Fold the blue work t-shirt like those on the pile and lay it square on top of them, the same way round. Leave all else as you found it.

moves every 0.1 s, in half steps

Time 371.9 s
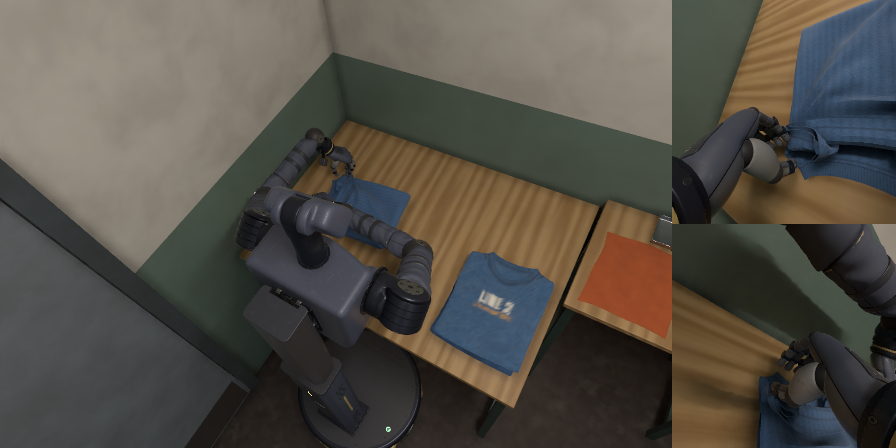C556 R420850496471591530436458565026t515526624i521567626m504568625r487568621l472570609e509804414 L446851541482598497403481485027t515474624i521433625m504432625r488432622l472430610e386801478

R489496507511500510500 L484494510498500511500
R489490507511500510500 L486488511500500508500
R490480509508500508500 L488480511499500506500
R489470507e499494506 L491470506
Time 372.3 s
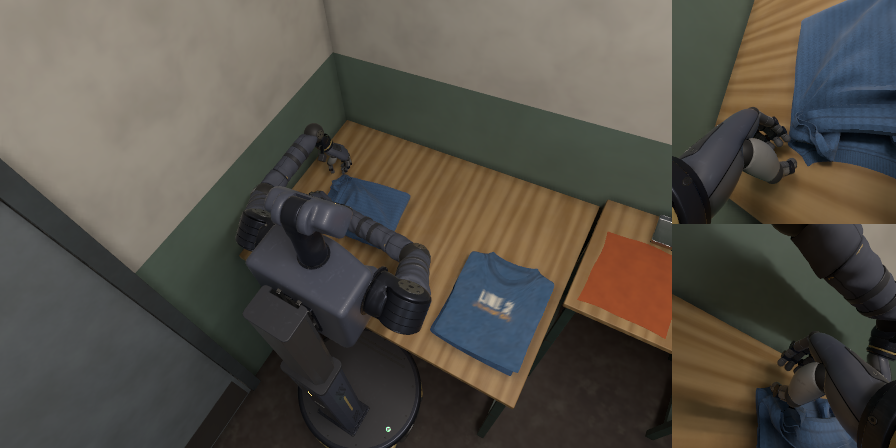C556 R417848498464586536440449561026t515526624i521567626m504568625r487568621l472570609e507806413 L443848543475597496404475486027t515474624i521433625m504432625r488432622l472430610e387799480

R495462503e508490508 L495462503500500502500
R501454498e514490507 L500454500
R507450494e519490504 L505450495
R510450491e521490503 L510450491
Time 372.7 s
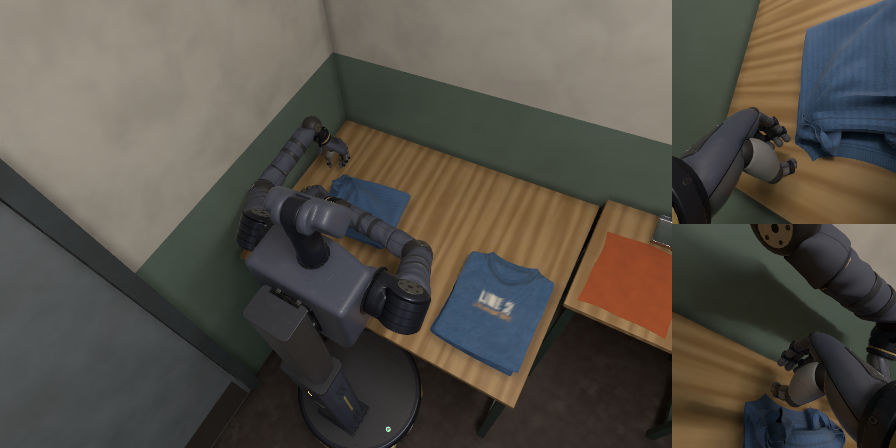C556 R417838498464586537440449561026t515526624i521567626m504568625r487568621l472570609e510804414 L442839544475597497404474485027t515474624i521433625m504432625r488432622l472430610e385796482

R510456491e521490503 L510454491
R507472496 L507472496
R502490500
L500500500
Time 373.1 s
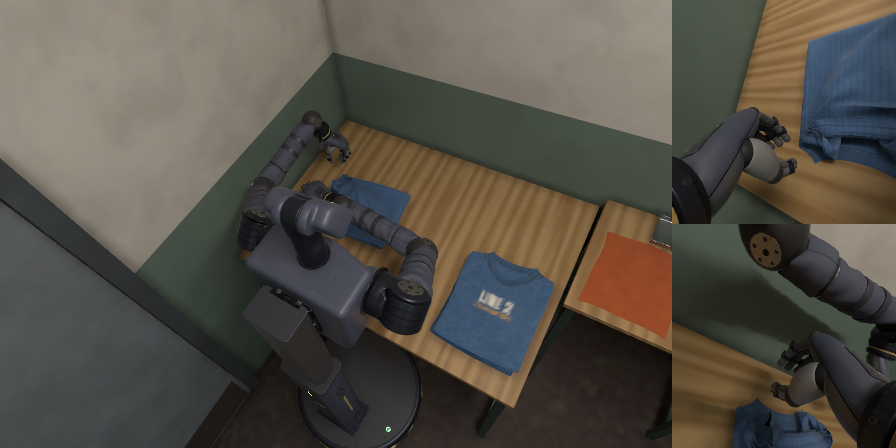C556 R418832497464586537440449561026t515526624i521567626m504568625r487568621l472570609e513803415 L444833542475597497404474485027t515474624i521433625m504432625r488432622l472430610e385795483

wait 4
R502500500
hold
hold
L501498498
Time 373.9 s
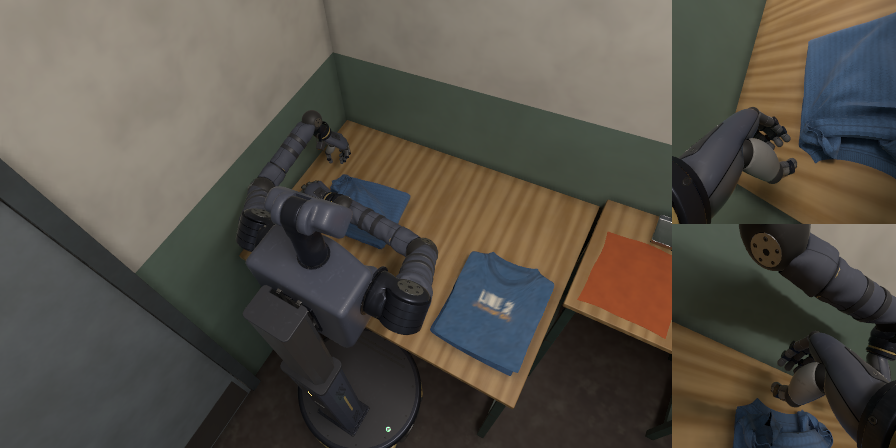C556 R418832497464586537440449561026t515526624i521567626m504568625r487568621l472570609e513803415 L444833543475597496404474486027t515474624i521433625m504432625r488432622l472430610e385795483

hold
hold
R505502497496502501500
R512504491490504500500e513496501 L500500500
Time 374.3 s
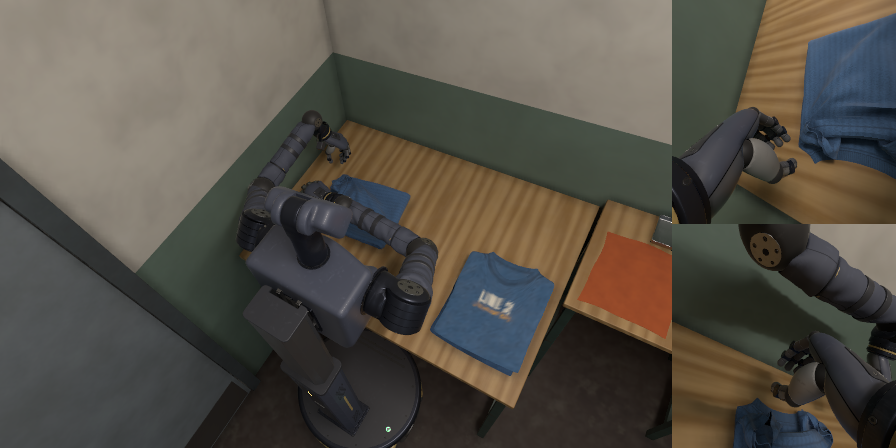C556 R419832497464586536440449562026t515526624i521567626m504568625r487568621l472570609e513803415 L444833542475597496404474486027t515474624i521433625m504432625r488432622l472430610e385795483

R523508484484508500500e523488503
R534510480476512502500e533482502
R543514473467516502500e541478500
R554516467463522501500e548474503
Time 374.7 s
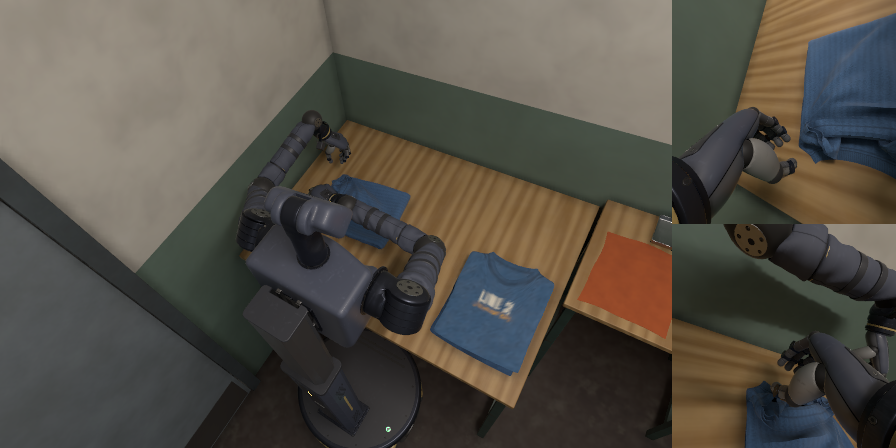C556 R425835492466591524446461575026t515526624i521567626m504568625r487568621l472570609e520800415 L444833542475597496404474486027t515474624i521433625m504432625r488432622l472430610e385794483

R565518460459528500500e556468501
R575518453456534498500e559460498
R586514449454540497500e563454495
R596514444453548495500e565448495
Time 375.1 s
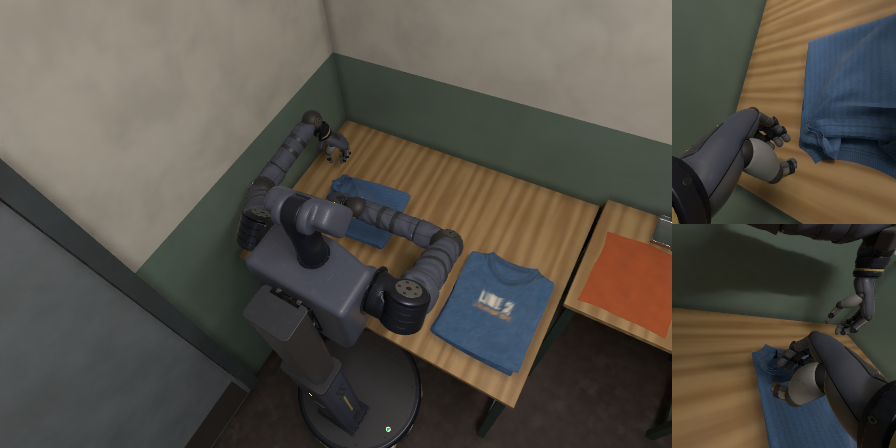C556 R441839482470595502467488594026t515526624i521567626m504568625r487568621l472570609e532792414 L444833542475597496404474485027t515474624i521433625m504432625r488432622l472430610e385794483

R605512440455554492500e566446491
R612506436459560491500e565442487
R616500433464564488500e564438483
R617496431470568487500e557438480
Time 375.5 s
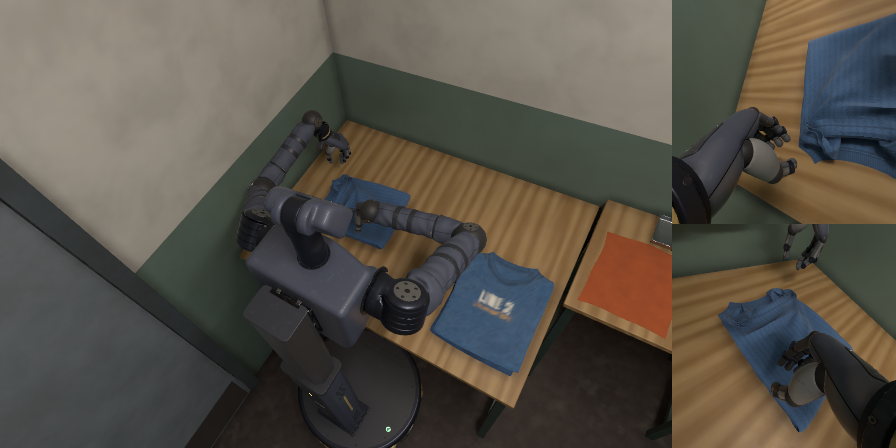C556 R465840468473595487511517598026t515526624i521567626m505568625r487568621l472570609e546781411 L444833542475597496404474486027t515474624i521433625m504432625r488432622l472430610e385795483

R617490431474568484500e554438477
R615484432479566482500e547442474
R609480433485564481500e541446474
R600476437491558481500e535450473
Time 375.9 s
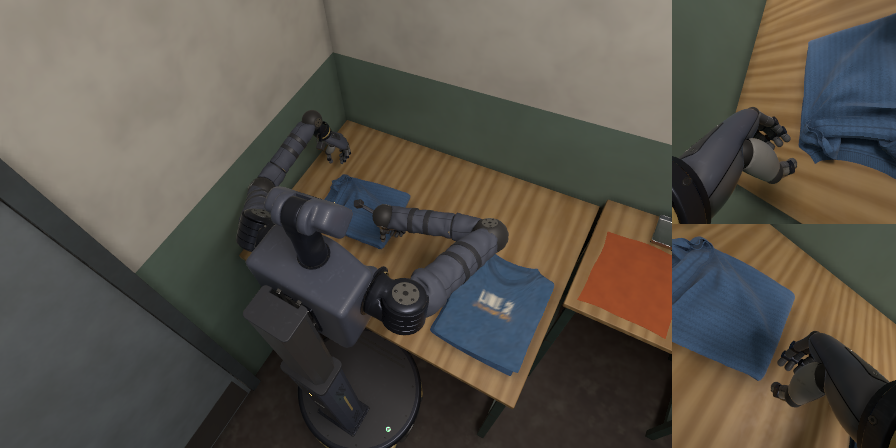C556 R490837454477596486558526577026t515526624i521567626m505568625r487568621l472570609e557769405 L444833542475597496404474486027t515474624i521433625m504432625r488432622l472430610e385795483

R589474442496552482500e529454475
R576476447498546484500e525462476
R562478457499538486500e516470482
R546480467501528487500e513474487
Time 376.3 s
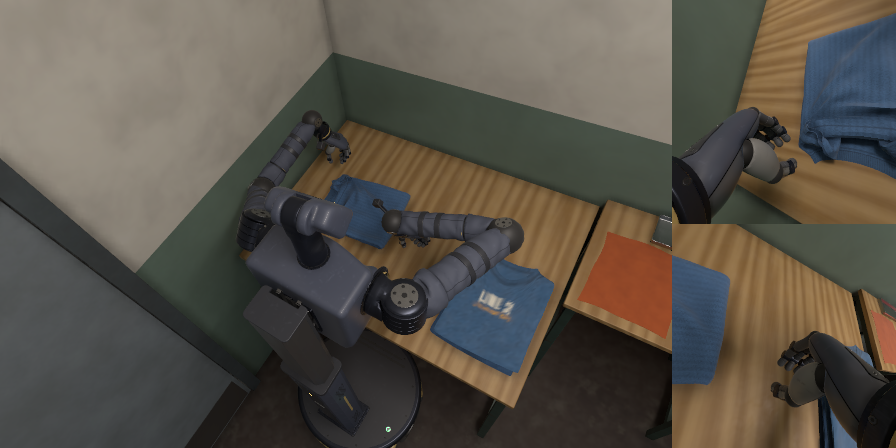C556 R507832443484598492583518552026t515526624i521567626m505568625r487568621l472570609e564761399 L444833542475597496404474486027t515474624i521433625m504432625r488432622l472430610e385794483

R531486476500518490500
R517494486499510494500
hold
hold
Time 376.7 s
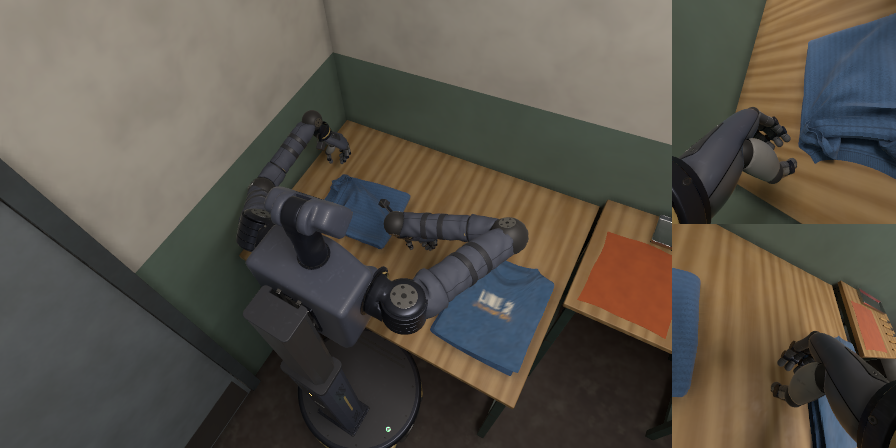C556 R511830439487599494589514544026t515526624i521567626m505568625r487568621l472570609e565759398 L444833542475597496404474486027t515474624i521433625m504432625r488432622l472430610e385795483

R500500500500500500500
L501502498
L508508490500496502500
L517518475501492506500e507522486
L528528461504486507500e513538476
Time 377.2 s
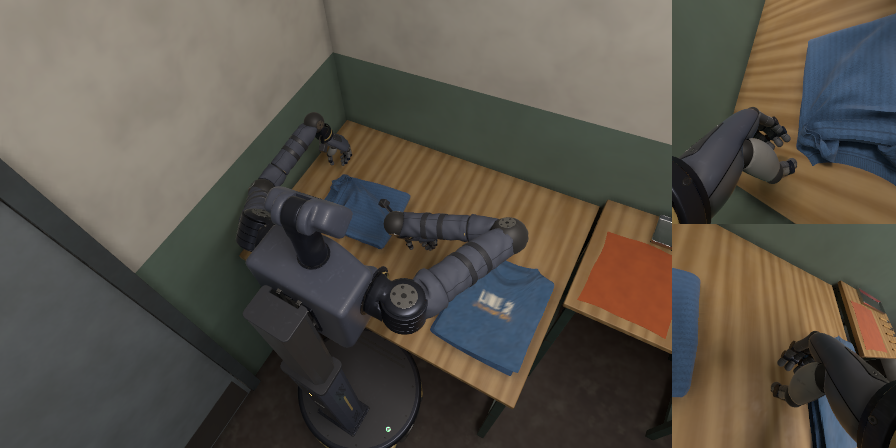C556 R511830439487599494589514544026t515526624i521567626m505568625r487568621l472570609e565759398 L446835540473596496405473483027t515474624i521433625m504432625r488432622l472430610e386797482

R500500500 L537536446506478507500e514552466
L542538435508470506500e514560456
L542534426511462502500e513564443
L539524423513454495500e511568434
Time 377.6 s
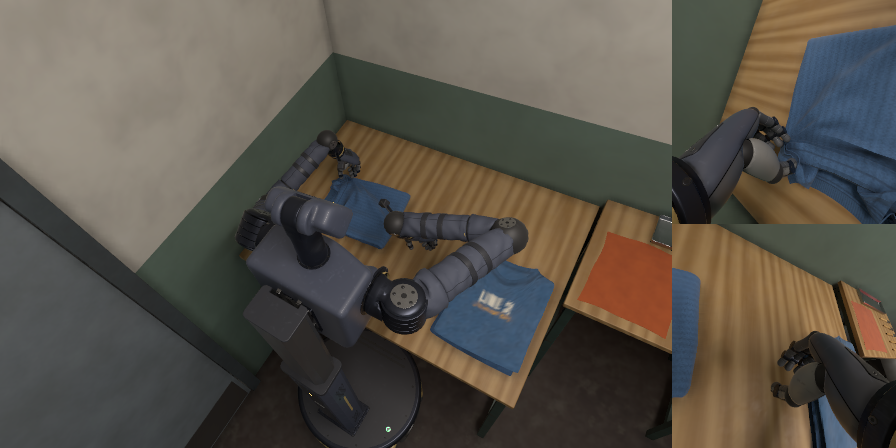C556 R511830440487599494589514544026t515526624i521567626m505568625r487568621l472570609e565758398 L454842527470595495412471461027t515474624i521433625m504432625r488432622l472430610e389809472

L533514422514450489500e509566426
L526502428513446485500e508562420
L516492437514444480500e505554419
L504484446513446478500e502546421
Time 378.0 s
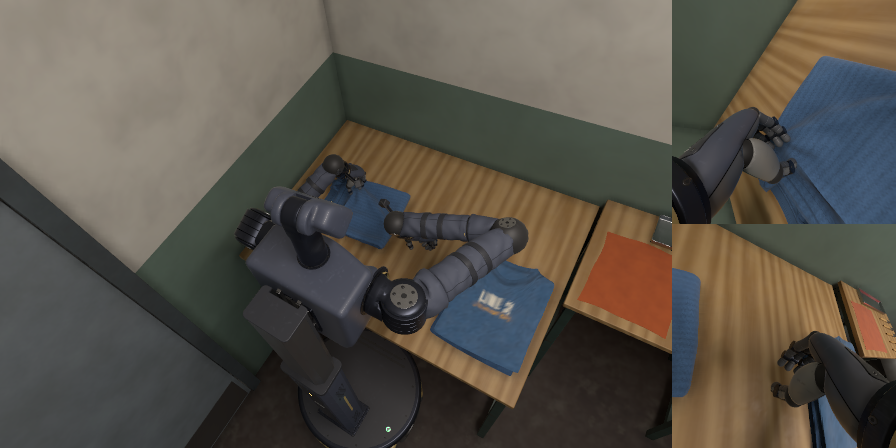C556 R511830439487599494589514544026t515526624i521567626m505568625r487568621l472570609e565759398 L460843512483599496432486428027t515474624i521433625m504432625r488432622l472430610e390822455

L496480456509450477500
L490480467508460480500
L491484478505472486500
L495490489503484493500
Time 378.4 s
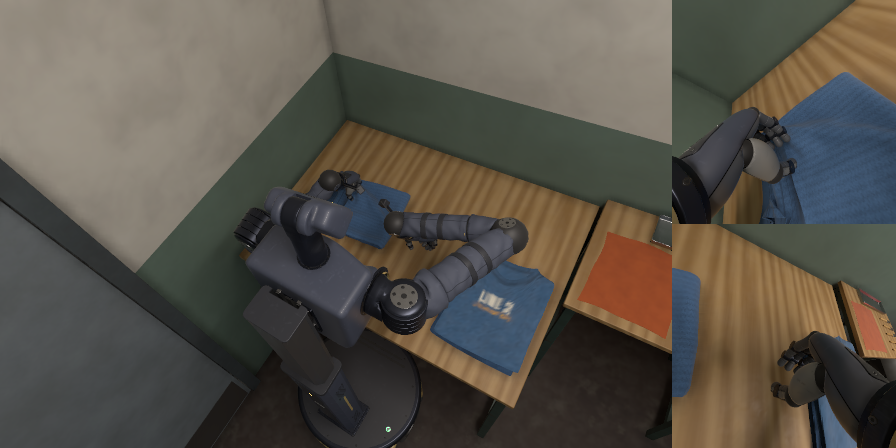C556 R511830439487599494589514544026t515526624i521567626m505568625r487568621l472570609e565759398 L459840505498600499454499411027t515474624i521433625m504432625r488432622l472430610e390828443

L499498496501494498500
hold
hold
Lt500501500i500499500m500499500r500499500l500498500
L500504500t500510500i500490500m500490500r500490500l500490500
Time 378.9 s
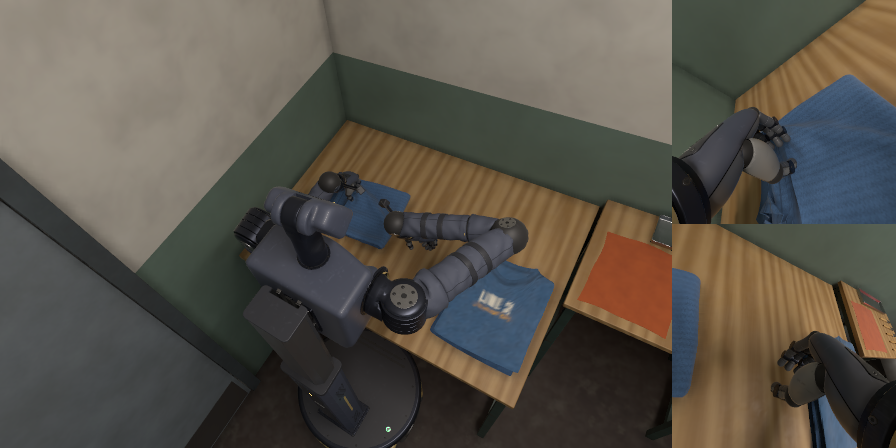C556 R511830439487599494589514544026t515526624i521567626m505568625r487568621l472570609e565759398 L459839504500600500458500409027t515474624i521433625m504432625r488432622l472430610e390828442

L500508500t500518500i500482500m500482500r500487500l500482500
L500514500t500524500i500476500m500477500r500481501l500481498
L498516500m500483500r500483500l501487498
L498516500r500488499
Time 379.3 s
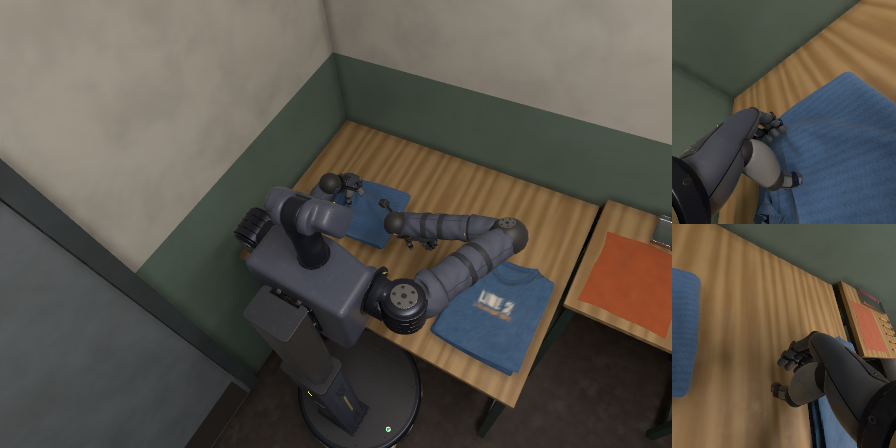C556 R511830439487599494589514544026t515526624i521567626m505568625r487568621l472570609e565759398 L459841504500600500458500409069t515495625i521410626m504411626r488414623l472410609e389829441

L498516500r500494499l500497499
L498518500l500497499
L498520500
L498522500
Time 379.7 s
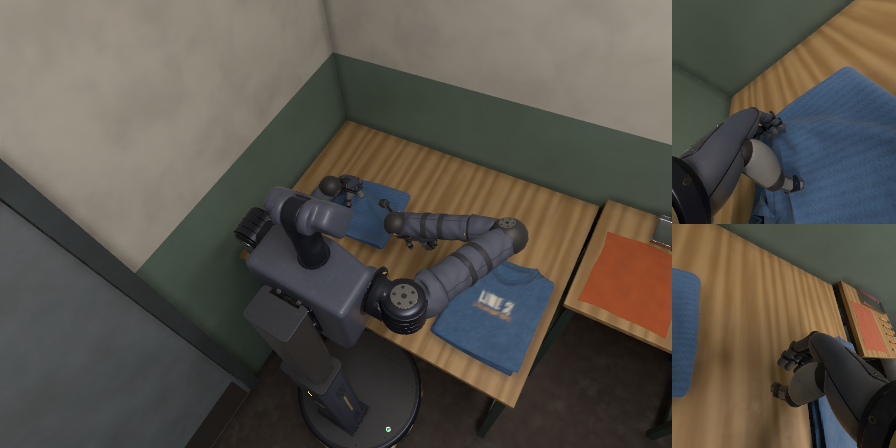C556 R511830439487599494589514544026t515526624i521567626m505568625r487568621l472570609e565759398 L459845504500600500458500409080t515501624i521406625m504406625r488405622l473404607e388829439

L498522500
L496522501
L497522503
L495520503
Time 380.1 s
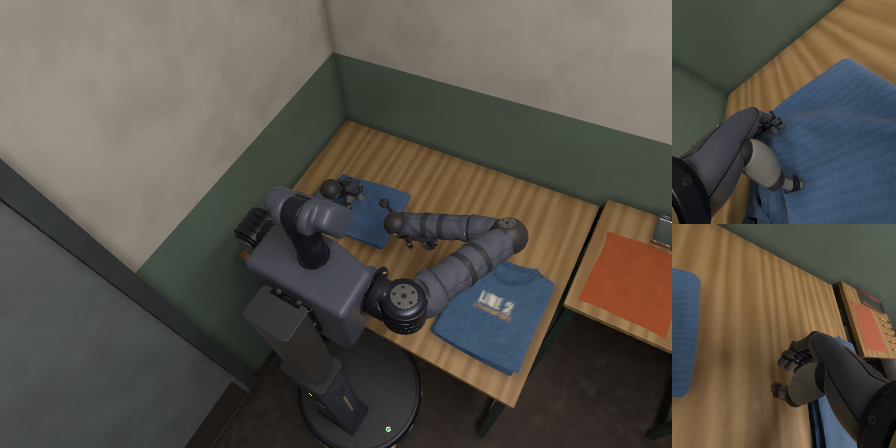C556 R511830439487599494589514544026t515526624i521567626m505568625r487568621l472570609e565759398 L458850504500600500458500409080t515501624i521406625m504406625r488405622l473404607e387829437

L495516503
L493512504
L491508506
L487504507
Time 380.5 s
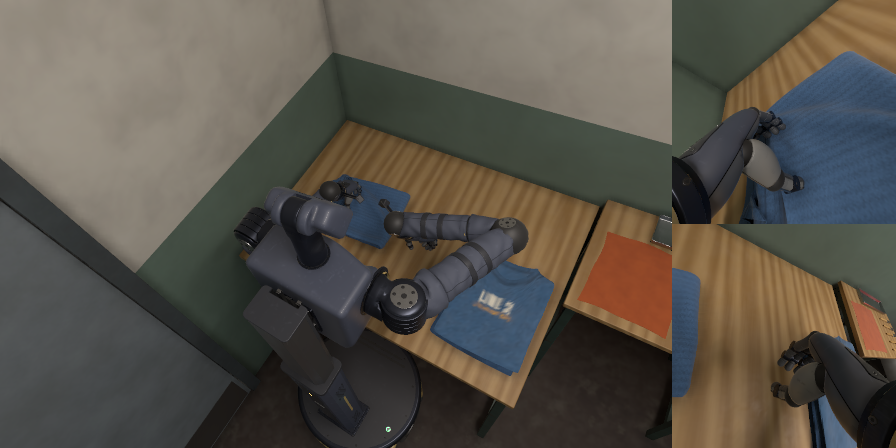C556 R511830439487599494589514544026t515526624i521567626m505568625r487568621l472570609e565759398 L457853505500600500458500409080t515501624i521406625m504406625r488405622l473404607e385829437

L486504510
L486502510
L487502507
hold
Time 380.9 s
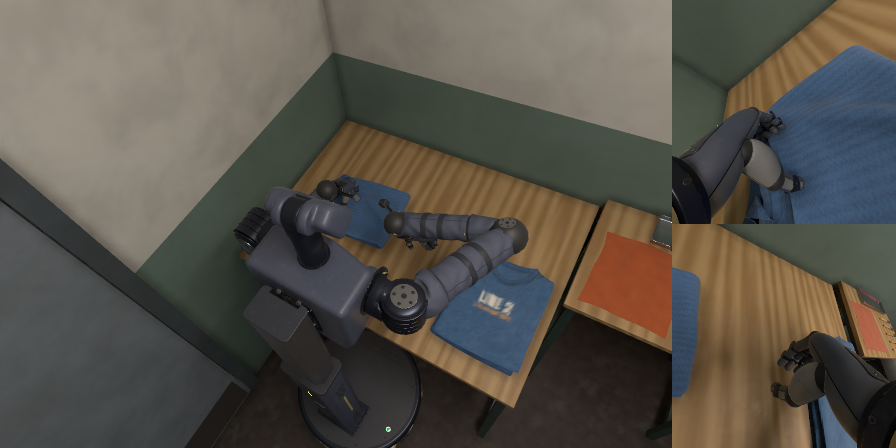C556 R511830439487599494589514544026t515526624i521567626m505568625r487568621l472570609e565759398 L454854507500600500458500409080t515501624i521406625m504406625r488405622l473404607e383829437

hold
hold
hold
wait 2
L489500507
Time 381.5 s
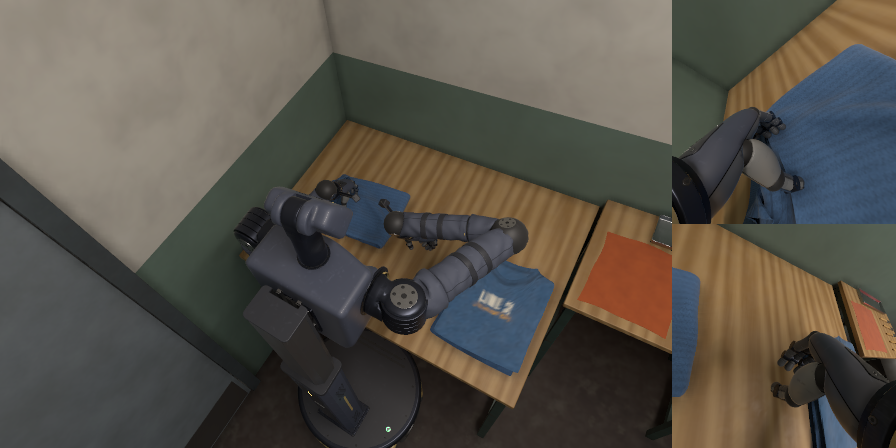C556 R511830439487599494589514544026t515526624i521567626m505568625r487568621l472570609e565759398 L454854507500600500458500409080t515501624i521406625m504406625r488405622l473404607e383829437

L480500513
L475500514
L475500514
L477500514
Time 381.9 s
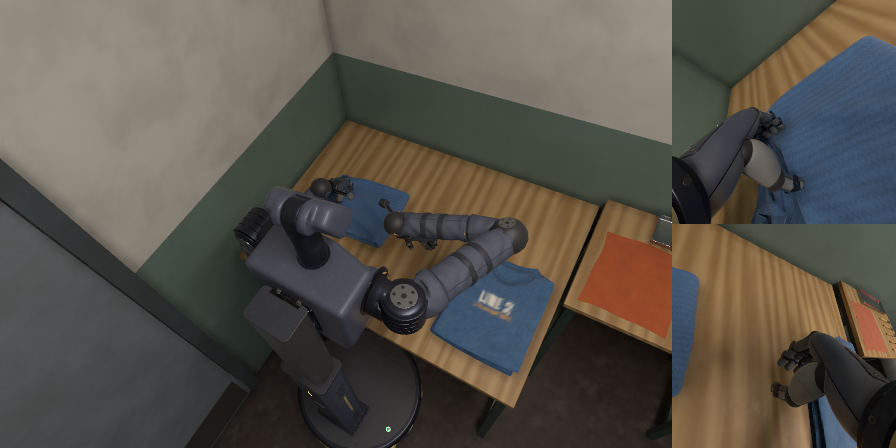C556 R511830439487599494589514544026t515526624i521567626m505568625r487568621l472570609e565759398 L449854510500600500458500409080t515501624i521406625m504406625r488405622l473404607e380828437

L477500516
L477502516
L477502514
L477502514
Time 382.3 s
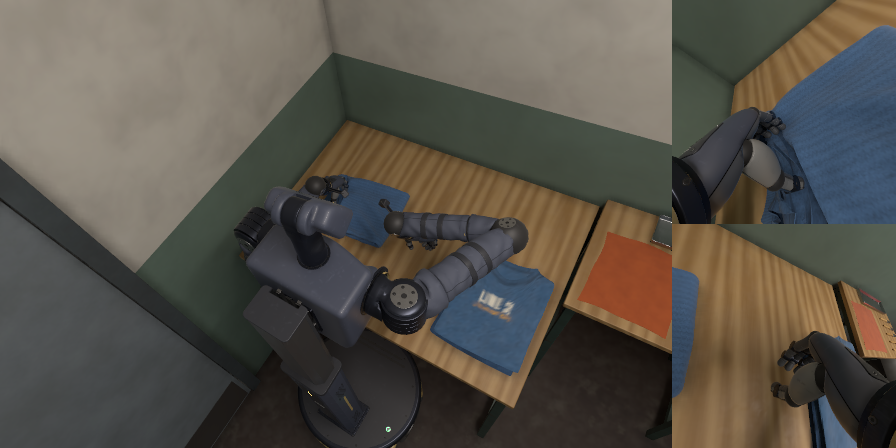C556 R511830439487599494589514544026t515526624i521567626m505568625r487568621l472570609e565759398 L443854514500600500458500409080t515501624i521406625m504406625r488405622l473404607e377826438

L477502514
L477502514
L477502516500498500500
L477504514
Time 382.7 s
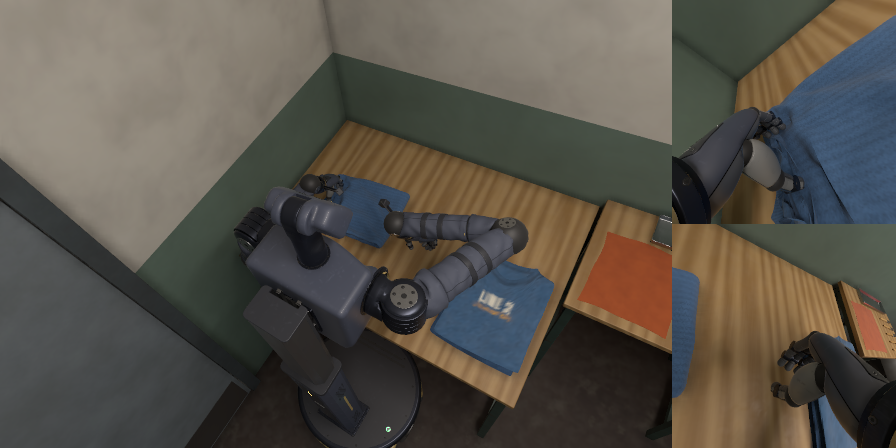C556 R511830439487599494589514544026t515526624i521567626m505568625r487568621l472570609e565759398 L439854516500600500459500409080t515501624i521406625m504406625r488405622l473404607e374825439

L477504514500498500500
L477504514
L477502514500498500500
L477502514
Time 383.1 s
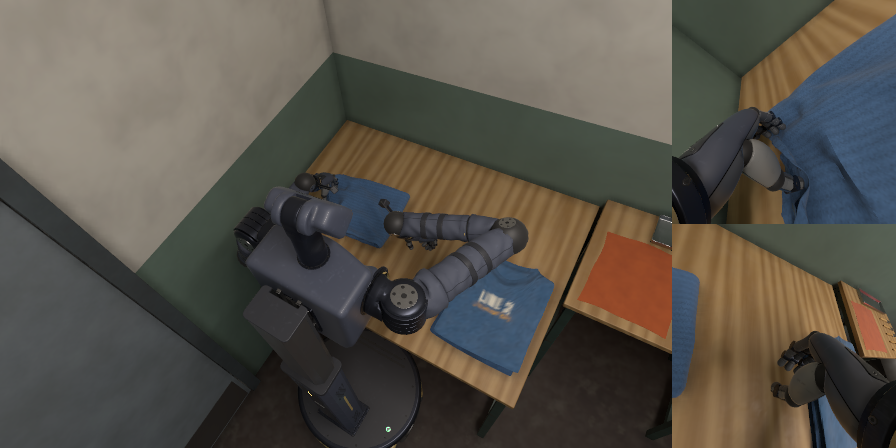C556 R511830439487599494589514544026t515526624i521567626m505568625r487568621l472570609e565759398 L434855519500600500460500408080t515501624i521406625m504406625r488405622l473404607e371824439

L477502514500498500500
L475502514500496500500
L473500515
L475500514500496500500
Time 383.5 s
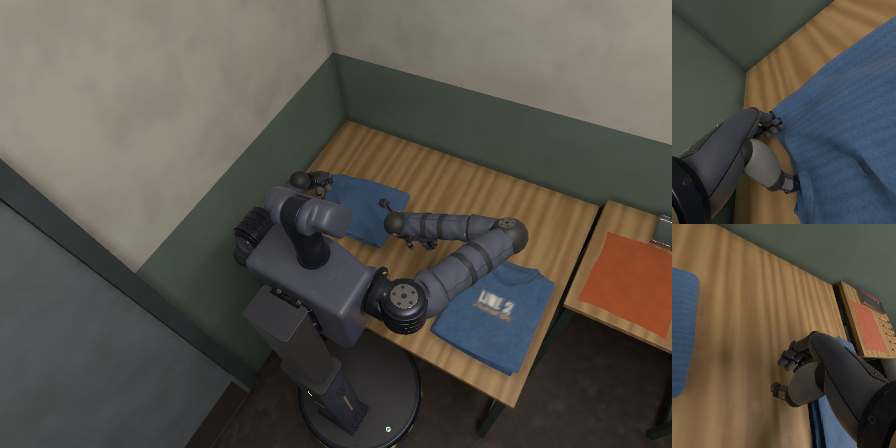C556 R511830439487599494589514544026t515526624i521567626m505568625r487568621l472570609e565759398 L428855523500600500462500408080t515501624i521406625m504406625r488405622l473404607e368822440

L478500513
L482496512500498500500
L486490511
L490482511
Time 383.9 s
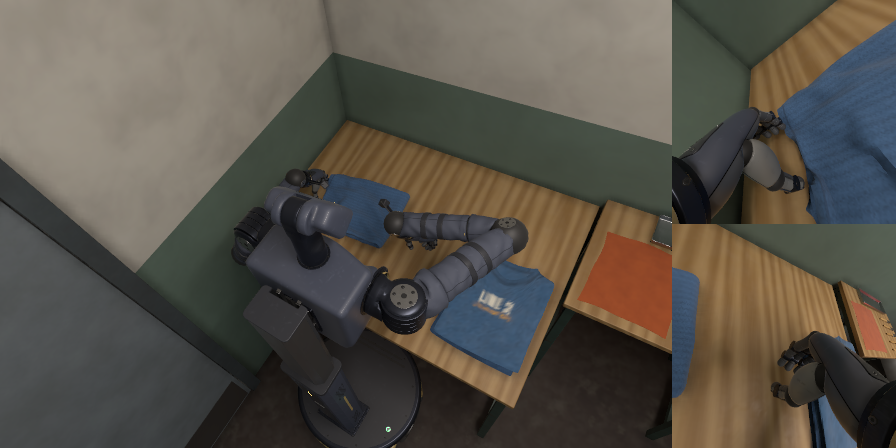C556 R511830439487599494589514544026t515526624i521567626m505568625r487568621l472570609e565759398 L424854525500600500463500407080t515501624i521406625m504406625r488405622l473404607e367821440

L492474510
L496470509
L499472506
L503474505500502500500
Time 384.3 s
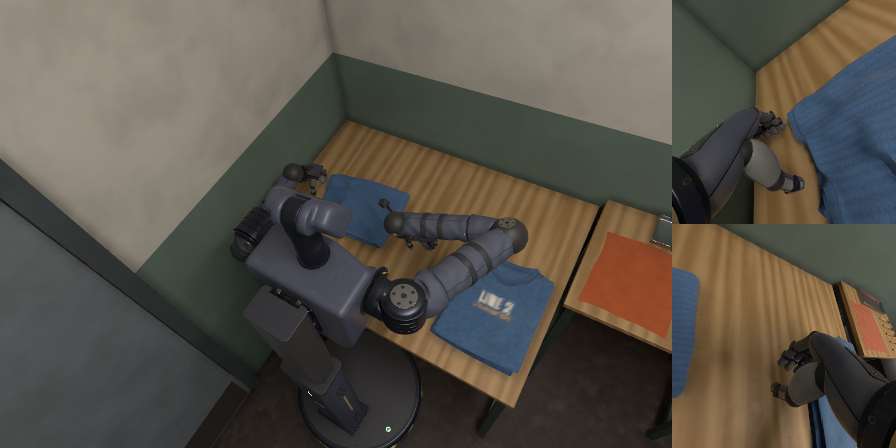C556 R511830439487599494589514544026t515526624i521567626m505568625r487568621l472570609e565759398 L424848527500600500463500407080t515501624i521406625m504406625r488405622l473404607e366820443

L505474505500504500500
L507474504500504500500
L509476504500504500500
L513476503500504500500
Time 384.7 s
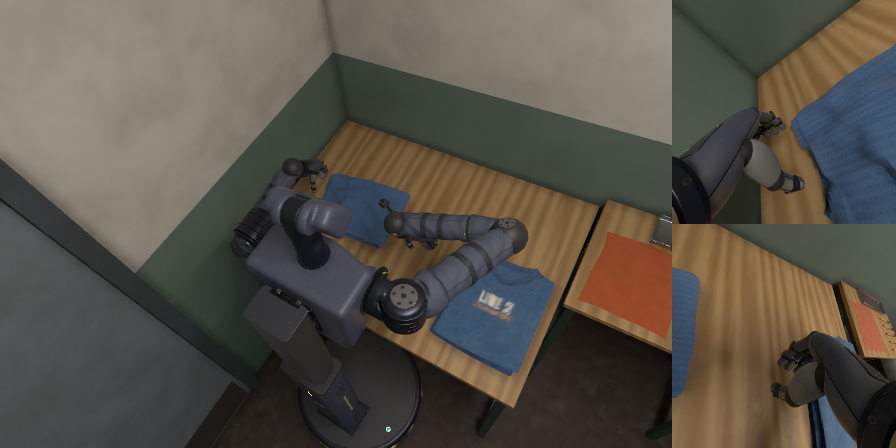C556 R511830439487599494589514544026t515526624i521567626m505568625r487568621l472570609e565759398 L425843528500600500460500408080t515501624i521406625m504406625r488405622l473404607e366818447

L515474503500504500500
L517474502500506500500
L516478500
L512486499500502500500
